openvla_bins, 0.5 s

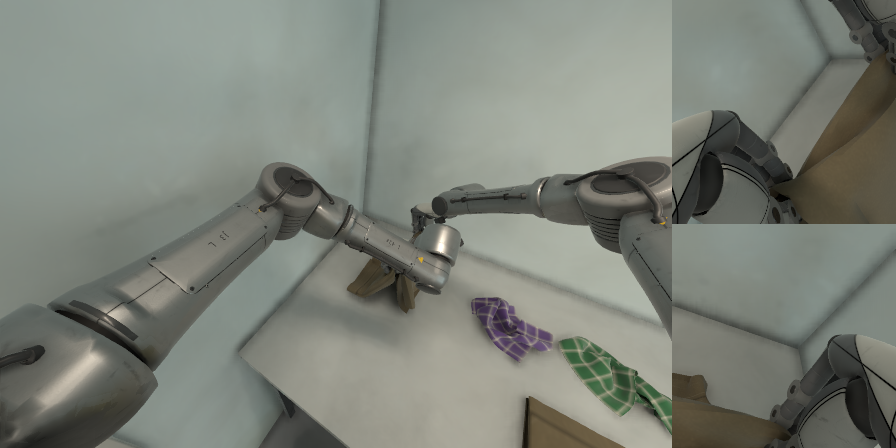R 281 32 867, 0 75 66, -52 -56 64, 2, tips 15 32 134, 24 49 134, 3 51 135, -11 51 132. L 180 133 750, 0 76 65, 52 56 -65, 3, tips 18 -46 133, 24 -66 135, 7 -65 135, -11 -59 131. Base. Head 9 40. Camera 1569, 0 -76 -65

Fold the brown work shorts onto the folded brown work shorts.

128 99 104 128 128 128 0 128 128 128 128 128 128 128 128 128 128 128 128 128 99 103 128 128 128 0 128 128 128 128 128 128 128 128 128 128 128 128 128 128 128 128 128
